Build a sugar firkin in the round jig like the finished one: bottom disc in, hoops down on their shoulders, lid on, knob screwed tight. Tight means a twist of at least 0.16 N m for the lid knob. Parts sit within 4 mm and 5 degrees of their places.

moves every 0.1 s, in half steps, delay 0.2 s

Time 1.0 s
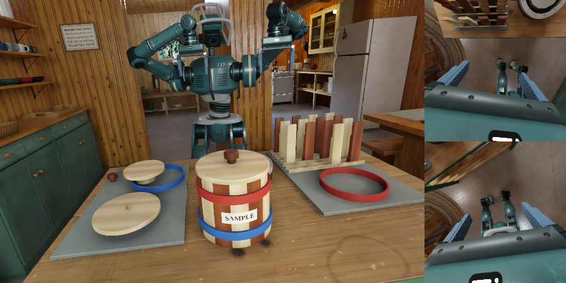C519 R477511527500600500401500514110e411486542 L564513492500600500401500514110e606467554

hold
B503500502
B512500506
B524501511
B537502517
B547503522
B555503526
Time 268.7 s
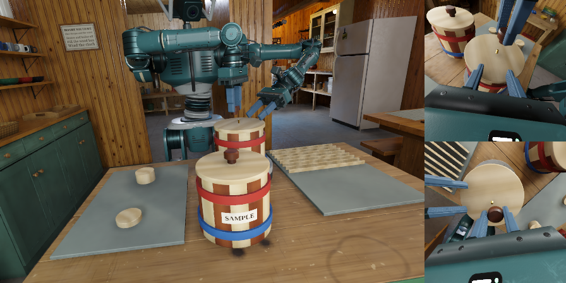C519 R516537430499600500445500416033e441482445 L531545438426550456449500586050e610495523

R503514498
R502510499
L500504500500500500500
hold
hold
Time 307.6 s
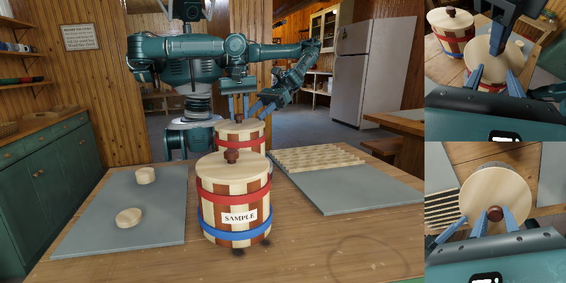C519 R517545430500600501400500495033e444485446 L531545438425549455449500586050e610494523

R500506497500572500500
R500504497500572500500
R500504497500570500500
R500504497500570500500
R500506497500572500500
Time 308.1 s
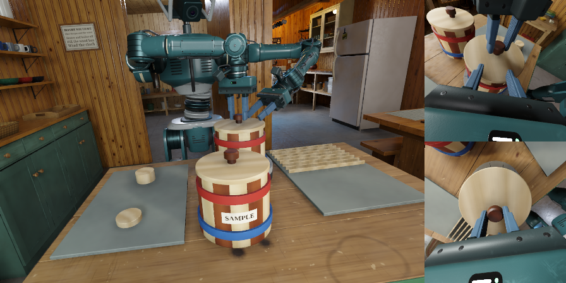C519 R517545430500600500421500561033e444484446 L531545438425549455449500586050e610494523

R500506497500572500500
R500504497500572500500
R500504497501570502500
R502504499501570502500
R502504499500572500500
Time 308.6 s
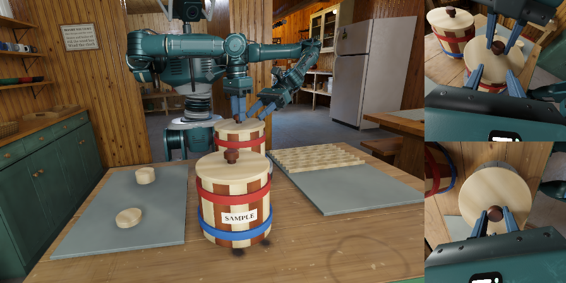C519 R517545430500600500474500597033e445483446 L531545438425549455449500586050e610494523

R502504499500572500500
R502504499500570500506
R500504500500570500500
R499504498500570500500
R499504498500572500500
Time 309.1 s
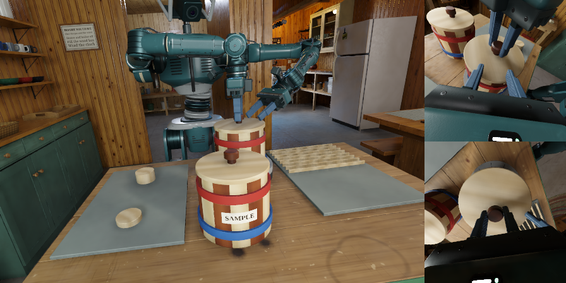C519 R518545430500600500531500595033e445482447 L531545438425549455449500586050e610494523

R499504498500572500500
R500506497501570502500
R502506499501566502500
R500506500500554500500
R499506498500538500500
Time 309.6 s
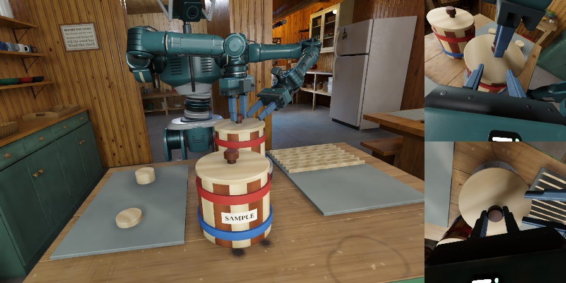C519 R518545430500600500585500552033e445481447 L531545438425549455449500586050e610494523

R499506498500520500500
hold
R499506498501502502500
hold
hold
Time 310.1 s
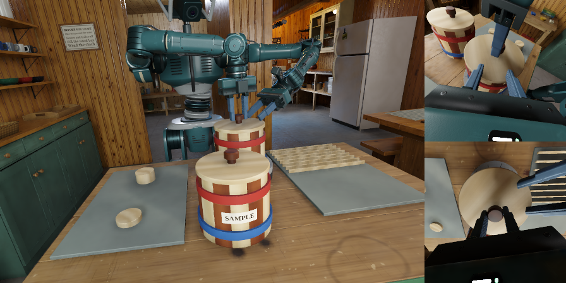C519 R518545430501600500595499531033e445480447 L531545438425549455449500586050e610494523

R500506500500510500500
R500506500500522500500
R499504498500536500500e504490505
R500504497500548500500 Le500504500
R499504498501554502500
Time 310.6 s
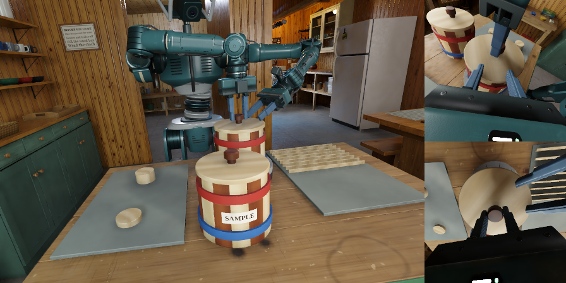C519 R518545430501600500598499520033e445479447 L531545438425549455449500586050e610495523

R499506498501554502500
R499506498500554500500
R502504499498554501500
R499504498501556502500
R499504498501556502500
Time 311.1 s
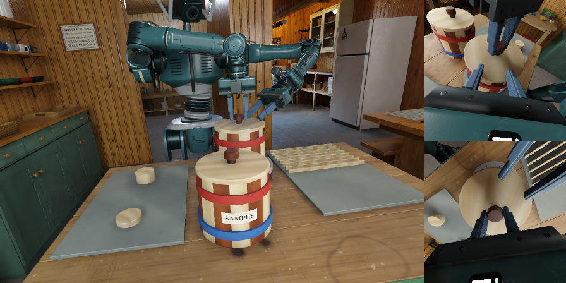C519 R518545430501600500597499477033e445477448 L531545438425549455449500586050e610495523

R499504498500554500500
R500504500500554500500
R499504498501554502500
R499504498501554502500
R499504498500556500500
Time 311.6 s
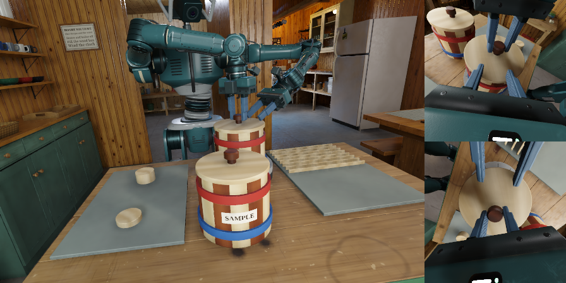C519 R518545430501600500574499433033e446475448 L531545438425549455449500586050e610495523

R500504500500556500500
R500504500501554502500
R500504497501550502500
R500504497500542500500
R499504498500530500500
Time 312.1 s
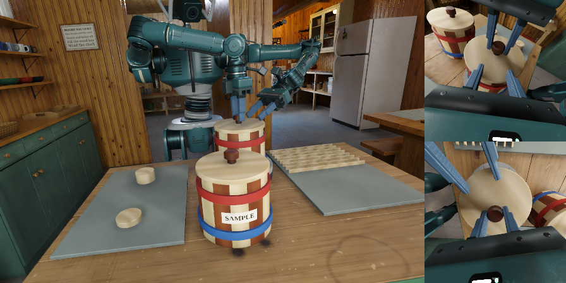C519 R518545430500600500533500405033e447473449 L531545438425549455449500586050e610495523

R499504498500516500500
hold
hold
R500502497500500500505
R502500499501500502514
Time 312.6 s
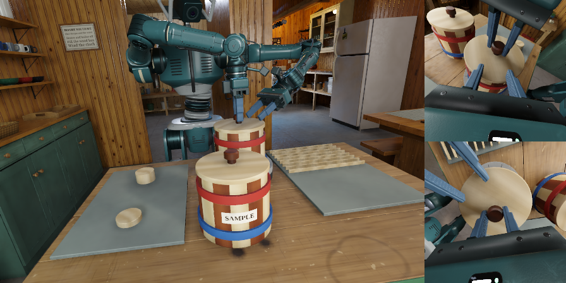C519 R518545430500600500510500400033e447472450 L531545438425549455449500586050e610495523

R502500499500500500511
hold
hold
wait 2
R502500499501496502500
R502500499501478502500
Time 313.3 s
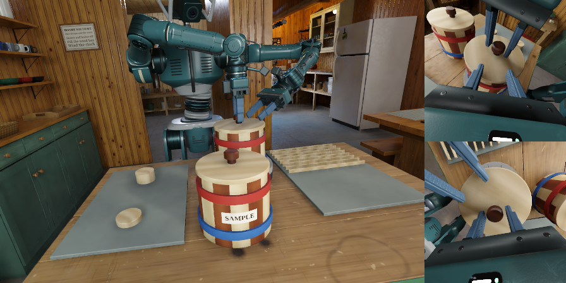C519 R518545430500600500510500400044e447472450 L531545438425549455449500586050e610495523

R500502500500458500500
R500502500500430500500
R500502500500406500500
R502502499500394500500
R500500497500390500500
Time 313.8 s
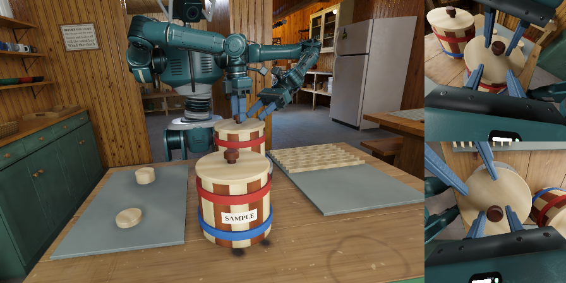C519 R518545430500600500539500408044e447474449 L531545438425549455449500586050e610495523

R500500497500390500500
R502500499500390500500
R500502500500390500500
R500502500500392500500
R500502500500390500500
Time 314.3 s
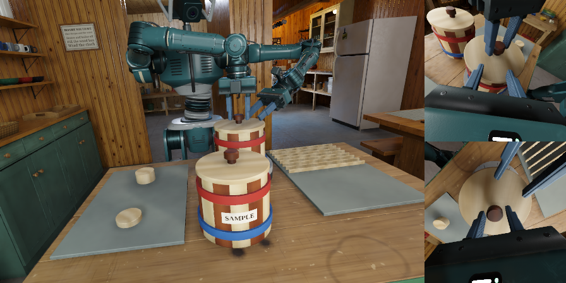C519 R518545430500600500599500484044e446478448 L531545438425549455449500586050e610495523

R502500499500390500500
R502500499502390499500
R500500497502390499500
R499502498500390500500
R500502500500390500500
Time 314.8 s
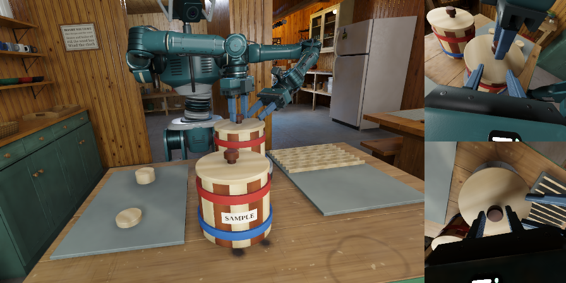C519 R518545430500600500558500581044e445481447 L531545438425549455449500586050e610495523

R502502499500390500500
R500502497500390500500
R499500498500390500500
R500500500500390500500
R502500499500390500500
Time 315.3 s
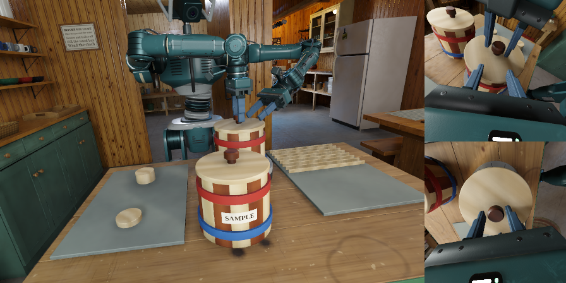C519 R517545430500600500471500596044e445484446 L531545438425549455449500586050e610495523

R502500499500392500500
R502500499500392500500
R500502500500390500500
R500502500501390502500
R500502500501390502500
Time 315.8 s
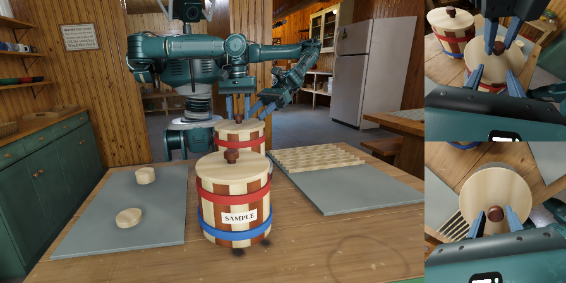C519 R517545430500600500403500526044e444485446 L531545438425549455449500586050e610495523

R502500499500392500500
R500500500500398500500
R499500498500416500500
R500502497500440500500
R500502497500468500500
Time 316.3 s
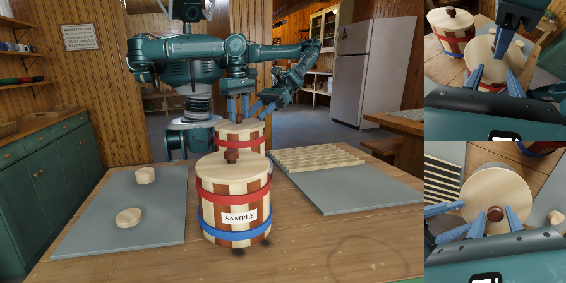C519 R517545430500600500431500428044e444487446 L531545438425549455449500586050e610495523

R500500500
R500500500
hold
R502500499500502500495
hold
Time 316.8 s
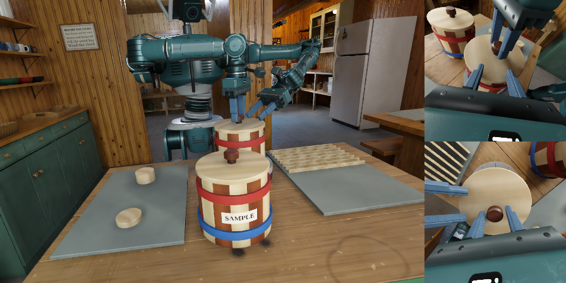C519 R517545430500600500447500415044e444487446 L531545438425549455449500586050e610495523

R500500500500500500495
hold
R500502497500500500495
hold
R500502497501500502495
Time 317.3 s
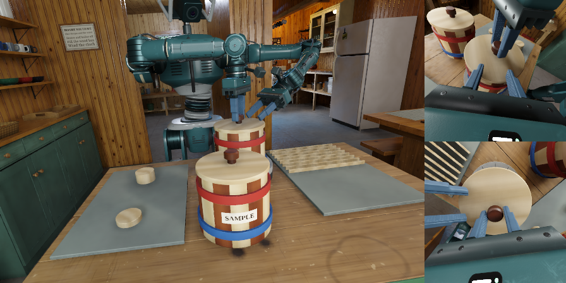C519 R517545430500600500447500415035e444487446 L531545438425549455449500586050e610495523

hold
R500502497500500500500
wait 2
R499504498
R499506498500504500500
R500506500500524500500
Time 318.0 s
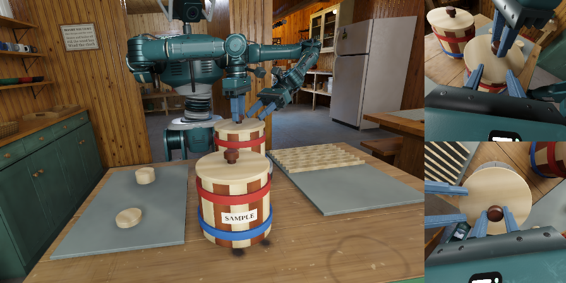C519 R517545430500600500447500415033e444487446 L531545438425549455449500586050e610495523

R500504500500544500500
R499504498500554500500
R499504498500558500500
R500504497500558500500
R500504497500558500500
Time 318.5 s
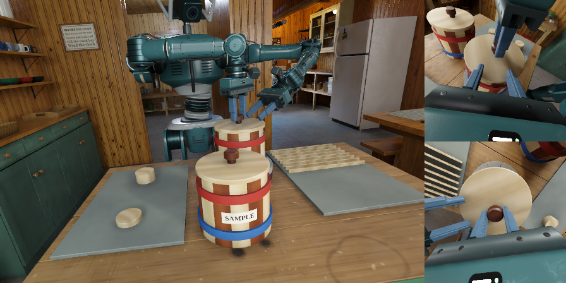C519 R517545430500600500423500436033e444487446 L531545438425549455449500586050e610495523

R502504499500558500500
R502504499500558500500
R500504497500558500500
R500504497500558500500
R502506499500558500500
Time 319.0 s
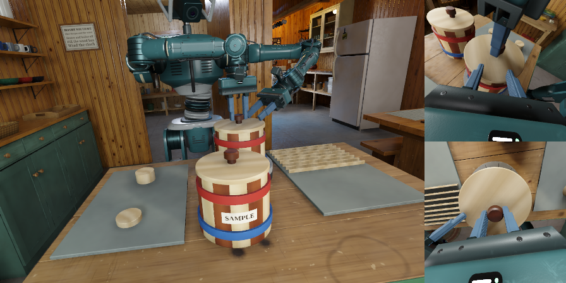C519 R517545430500600500401500484033e444487446 L531545438425549455449500586050e610495523

R502506499500556500500
R500504500500556500500e500492500
R500504500500558500500
R499506498500558500500
R499506498500558500500
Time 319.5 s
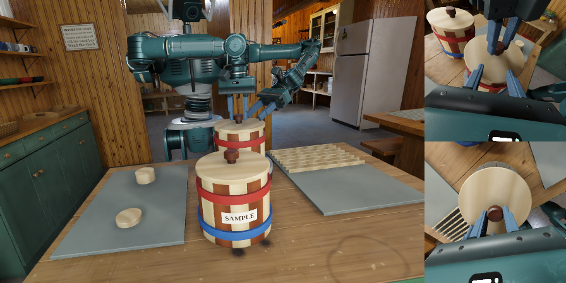C519 R517545430500600500406500535033e444486446 L531545438425549456449500586050e610495523

R500506497500558500500
R500504497500558500500
R499506498500556500500
R499506498500552500500
R500506497500534500500
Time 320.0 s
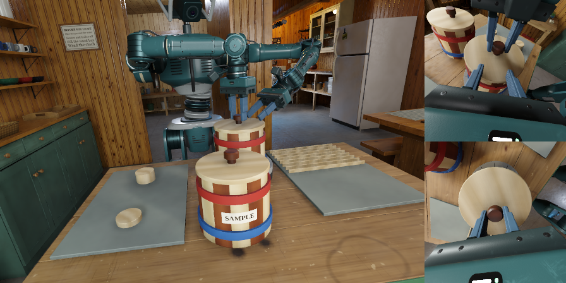C519 R517545430500600500437500577033e444484446 L531545438425549455449500586050e610494523

hold
hold
R499506498500522500500
R499506498500544500500
R499506498500552500500
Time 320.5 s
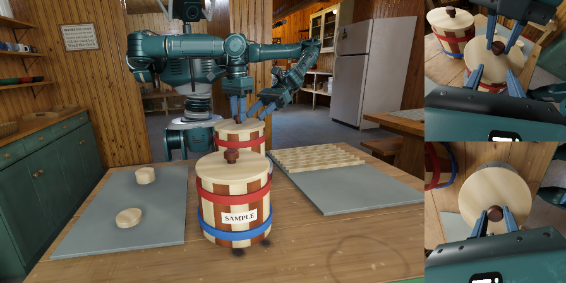C519 R517545430500600500455500589033e444484446 L531545438425549455449500586050e610494523

R499506498500552500500
R499506498500552500500
R499506498501554502500
R499504498501554502500
R502504499500554500500
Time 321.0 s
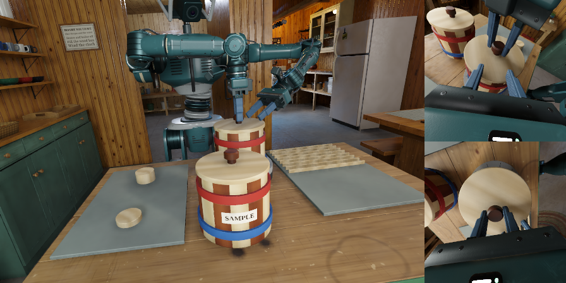C519 R517545430501600500500500600033e444483446 L531545438425549455449500586050e610494523

R502504499500554500500
R502504499500554500500
R502502499500554500500
R502502499500554500500e502488503
R500502497500556500500
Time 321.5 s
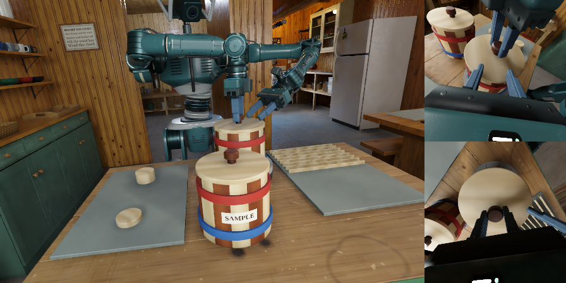C519 R517545430500600500546500589033e444483446 L531545438425549455449500586050e610494523

R500504497500556500500
R500504497500554500500
R502502499500552500500
R502502499500554500500
R502502499502550499500
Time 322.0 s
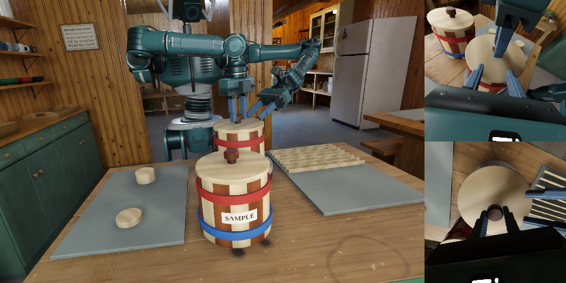C519 R517545430500600500583500556033e445480447 L531545438425549455449500586050e610495523

R502502499502532499500
hold
hold
R501502502500500500492
hold
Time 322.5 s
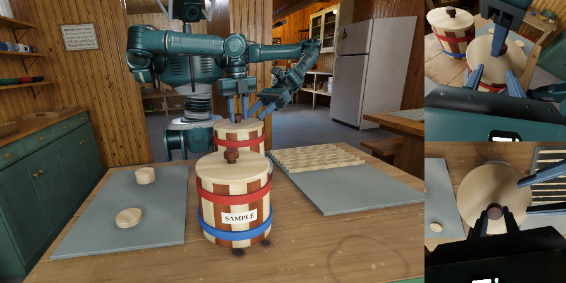C519 R518545430500600500595500531033e445480447 L531545438425549455449500586050e610495523

R502502499
hold
R503502498
hold
R502502496
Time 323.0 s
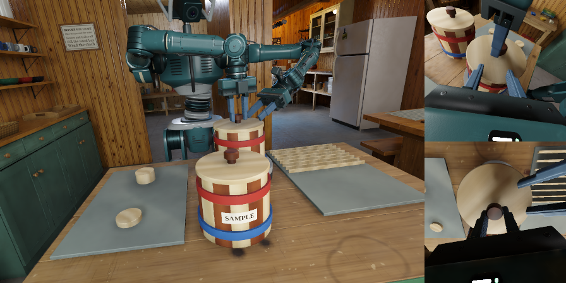C519 R518545430500600500595500531032e445480447 L531545438425549455449500586050e610495523

hold
R502504496
R504504495
hold
hold
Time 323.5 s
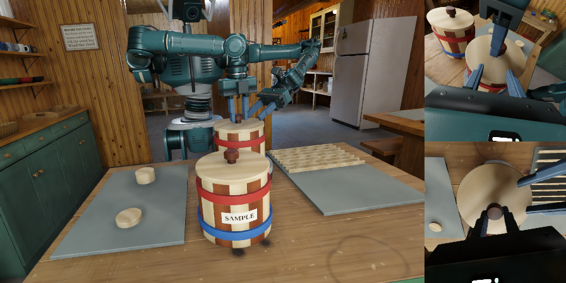C519 R518545429501600500595499532032e446480447 L531545438425549455449500586050e610495523

hold
R503502498500504500500
hold
R503502498500504500500
R502502499500504500500
R502502499500504500500
hold
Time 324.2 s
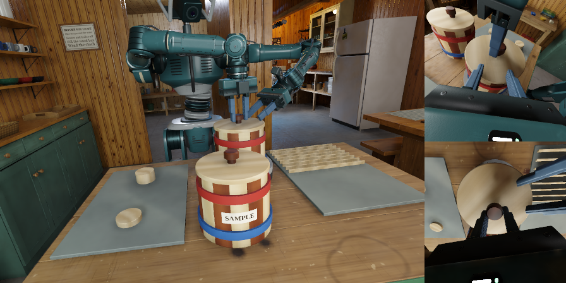C519 R518545429500600500595500530032e446480447 L531545438425549456449500586050e610495523

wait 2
L503508500
L503504500
L500500500
L500490500
L504480502500500497500
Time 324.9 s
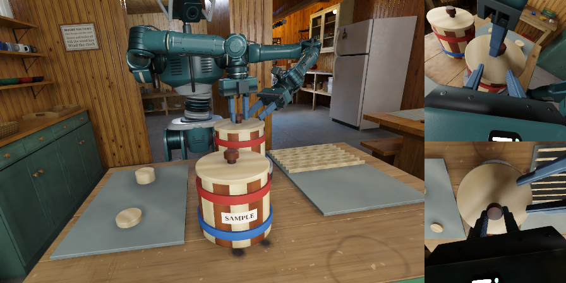C519 R518545429500600500596500529032e446480447 L531545438425550456449500586050e610495523

R500504497 L520470510503500493500
L537466520506500488500
L552470527509500486500
L554478530511500485540
L553484533512500482540
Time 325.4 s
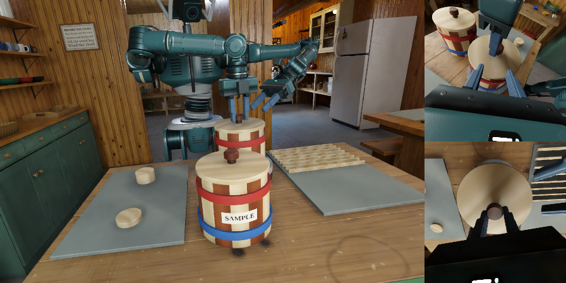C519 R518545429501600500596499529032e446480447 L536538441429556457449500586050e610494528

R499502498 L553486533510500480540
L555486532512500482540
L555486532512500482540
L549488527510500483534
L540492521509500486500
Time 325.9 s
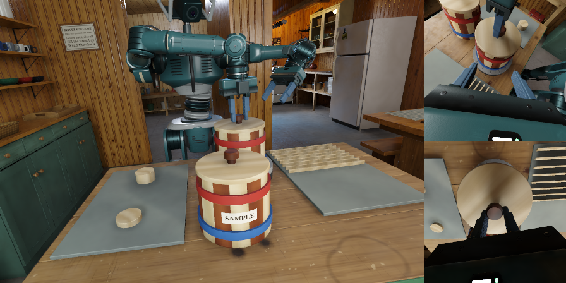C519 R518545429501600500596499529032e446480447 L552533451441572464449500586085e609494542

L529496516507500490500
L520496510505500494500
L511498505
hold
hold
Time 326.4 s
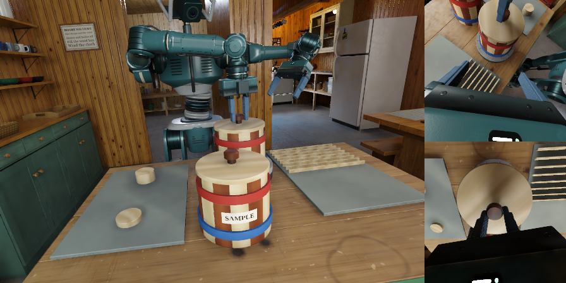C519 R518545429501600500596499529032e446480447 L559532455447579468448500586110e609494545

hold
hold
R500502500500500500528
hold
R500502500
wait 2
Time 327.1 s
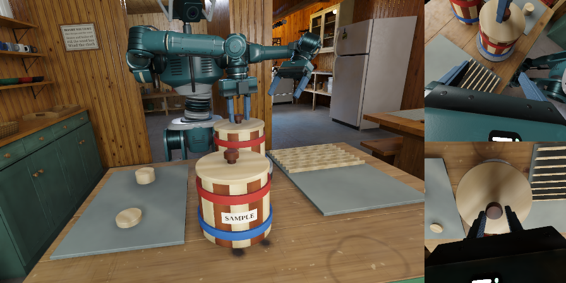C519 R518546429501600500596499529046e445480447 L559532455447579468448500586110e609494545

hold
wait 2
R500496500
R500492500
R500484500
R500478500500500500540
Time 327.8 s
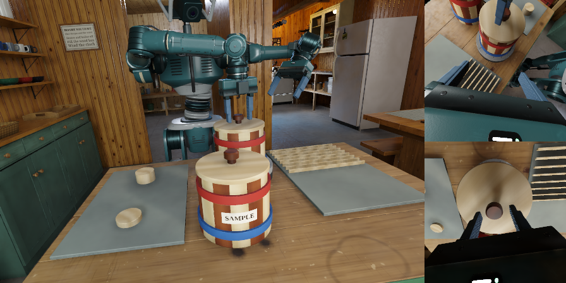C519 R518545429501600500596499529060e446480447 L559532455447579468448500586110e609494545

R502470499500502500540
R499464498500504500540
R485462496506512498536
R471466494511524495500
R461480491513530493500 L500500500
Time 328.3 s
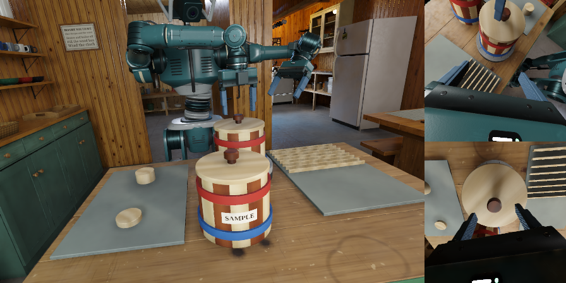C519 R518538429501600500596499527088e445477448 L559532455447579468448500586110e609494545

R460494489514532495500
R463500490515534494500
R463498490515534494500
R462498488513532493500
R463496487513532493500
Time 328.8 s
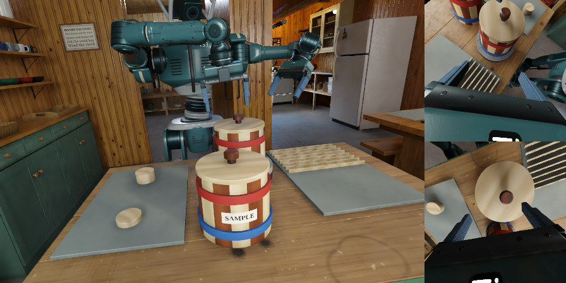C519 R508534426508599512600492497110e434476445 L559532455447579468448500586110e609494545

R465498489514532492500
R463498490515532494500
R463498490515532494500
R465498489514532492500
R463498487513532493500
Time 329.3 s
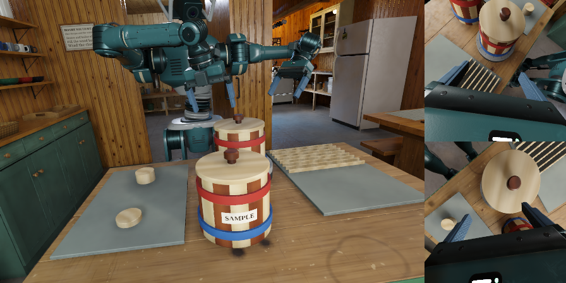C519 R497533422521596521592488463110e417478443 L559532455447579468448500586110e609494545

R463498487514534495500
R463498487514534495500
R464498484514532492500
R464496484514532492500
R462498485514532495500
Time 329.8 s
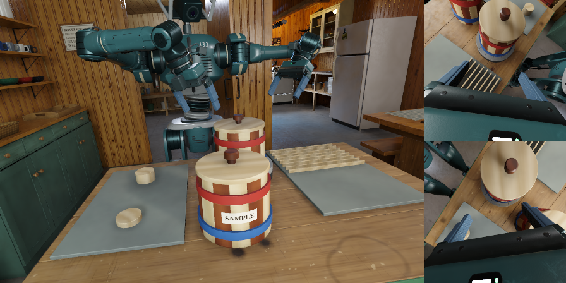C519 R488533419532592524578489438110e407480443 L559532455447579468448500586110e609494545

R463496487514532495500
R463496487514532492500
R465498486514532492500
R468500486513530493500
R472498488511526495500
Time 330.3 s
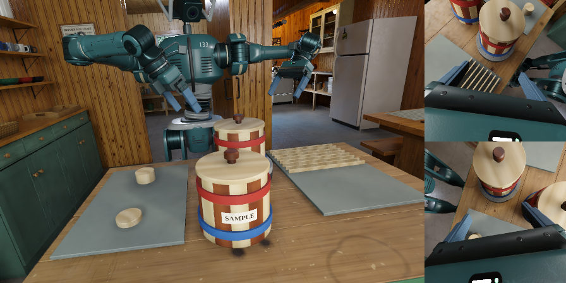C519 R478532415546585523552495415110e392483447 L559532455447579468448500586110e609494545

R477498489509522496500
R483498493506516498500
R489500495503510498500
R493500497502504499500
R497500500
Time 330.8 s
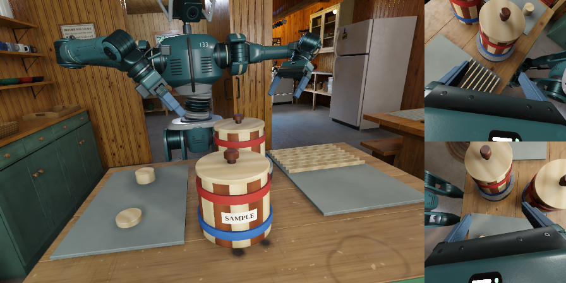C519 R472531412553582520537500407110e385484449 L559532455447579468448500586110e609494545

hold
hold
hold
hold
hold
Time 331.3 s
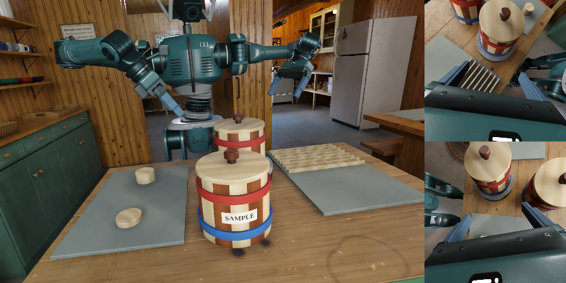C519 R472531412553582520536500407110e385484450 L559532455447579468448500586110e609494545

hold
hold
hold
hold
hold
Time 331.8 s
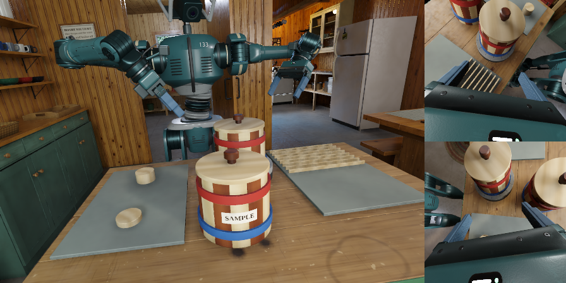C519 R472531412553582520536500407110e385484450 L559532455447579468448500586110e609494545

done
